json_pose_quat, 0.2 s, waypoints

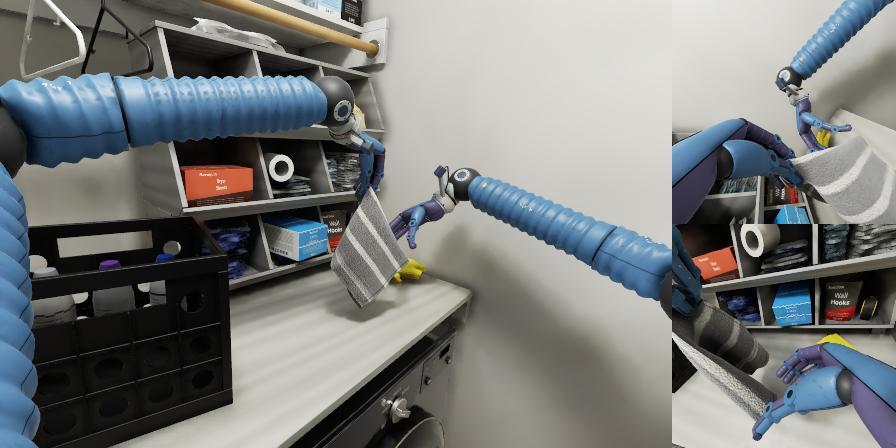R 836 18 184, -65 44 -62, 71 64 -29, 66, tips 15 1 143, 23 82 142, 6 81 142, -11 82 138. L 800 120 318, 36 0 -93, -66 71 -25, 1, tips 16 -32 144, 24 -48 144, 7 -48 144, -10 -42 138. Camera 26 175 432, 97 1 -24, 2 -100 5
{"right": {"position": [0.836, 0.018, 0.184], "rotation": [0.436, -0.420, -0.795, -0.046], "gripper": 0.066, "thumb": [0.015, 0.001, 0.143], "index": [0.023, 0.082, 0.142], "middle": [0.006, 0.081, 0.142], "ring": [-0.011, 0.082, 0.138]}, "left": {"position": [0.800, 0.120, 0.318], "rotation": [0.169, -0.377, 0.908, -0.068], "gripper": 0.001, "thumb": [0.016, -0.032, 0.144], "index": [0.024, -0.048, 0.144], "middle": [0.007, -0.048, 0.144], "ring": [-0.010, -0.042, 0.138]}}

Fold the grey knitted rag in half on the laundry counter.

{"right": {"position": [0.830, 0.017, 0.182], "rotation": [0.411, -0.447, -0.790, -0.090], "thumb": [0.015, 0.000, 0.142], "middle": [0.006, 0.082, 0.142]}, "left": {"rotation": [0.168, -0.376, 0.908, -0.068], "gripper": 0.000, "thumb": [0.019, -0.073, 0.135], "index": [0.017, -0.024, 0.130], "middle": [0.005, -0.033, 0.136]}}
